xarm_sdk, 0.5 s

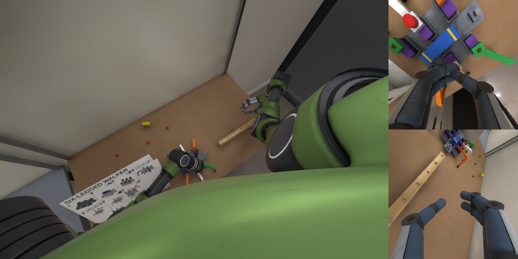R 425 -456 183, 1 81 -59, 44 53 73, 27, tips 0 -22 146, 12 21 147, -12 22 147. L 207 -65 101, 0 0 -100, -50 -87 0, 0, tips 0 2 142, 12 -1 144, -12 -2 145. Base. Camera 86 -18 1006, 36 -12 -93, -32 -95 0
right.set_servo_cartesian([425.4, -456.4, 183.4, 129.2, -20.4, 163.2])
right.set_gripper_position(182)
right.move_thumb(0.0, -22.5, 145.7)
right.move_index(11.5, 21.5, 147.2)
right.move_middle(-11.5, 21.6, 147.1)
left.set_servo_cartesian([206.9, -64.9, 101.1, 179.9, -0.1, -30.1])
left.set_gripper_position(0)
left.move_thumb(0.0, 1.7, 141.8)
left.move_index(11.5, -1.3, 144.2)
left.move_middle(-11.5, -2.2, 144.7)
base.move(0.0, 0.0, 0.0)

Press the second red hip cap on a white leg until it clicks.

right.set_servo_cartesian([426.0, -457.7, 183.1, 129.1, -20.5, 163.3])
right.set_gripper_position(183)
right.move_thumb(0.0, -22.0, 145.1)
right.move_index(11.5, 21.6, 147.1)
right.move_middle(-11.5, 21.7, 147.0)
left.set_servo_cartesian([206.1, -65.4, 104.9, 180.0, 0.0, -30.1])
left.set_gripper_position(143)
left.move_thumb(0.0, 19.5, 145.2)
left.move_index(11.5, -18.3, 146.6)
left.move_middle(-11.5, -18.5, 147.0)
base.move(0.1, 0.0, 0.0)
